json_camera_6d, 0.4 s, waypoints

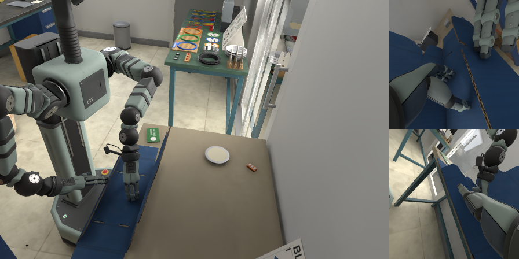R -399 228 926, 10 68 72, 82 -47 33, 24, tips 47 87 63, 22 118 85, 3 129 85, -11 121 83. L -241 223 961, -8 78 62, -22 -62 75, 71, tips 11 1 104, 18 -81 105, 3 -83 105, -10 -81 102. Base. Camera 1628, 9 -78 -62
{"right": {"position": [-0.399, 0.228, 0.926], "rotation": [-0.568, -0.556, 0.606, 0.816, -0.474, 0.331], "gripper": 0.024, "thumb": [0.047, 0.087, 0.063], "index": [0.022, 0.118, 0.085], "middle": [0.003, 0.129, 0.085], "ring": [-0.011, 0.121, 0.083]}, "left": {"position": [-0.241, 0.223, 0.961], "rotation": [-0.971, 0.081, -0.224, -0.225, -0.618, 0.753], "gripper": 0.071, "thumb": [0.011, 0.001, 0.104], "index": [0.018, -0.081, 0.105], "middle": [0.003, -0.083, 0.105], "ring": [-0.010, -0.081, 0.102]}, "base": [0.000, 0.000, 0.000]}

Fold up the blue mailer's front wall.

{"right": {"position": [-0.379, 0.236, 0.921], "rotation": [-0.566, -0.553, 0.611, 0.824, -0.402, 0.399], "gripper": 0.024, "thumb": [0.047, 0.087, 0.063], "index": [0.022, 0.120, 0.082], "middle": [0.003, 0.129, 0.086], "ring": [-0.018, 0.125, 0.076]}, "left": {"position": [-0.242, 0.230, 0.969], "rotation": [-0.972, 0.076, -0.222, -0.219, -0.632, 0.743], "gripper": 0.075, "thumb": [0.014, 0.002, 0.104], "index": [0.018, -0.080, 0.105], "middle": [0.004, -0.089, 0.106], "ring": [-0.010, -0.081, 0.102]}, "base": [0.000, 0.000, 0.000]}
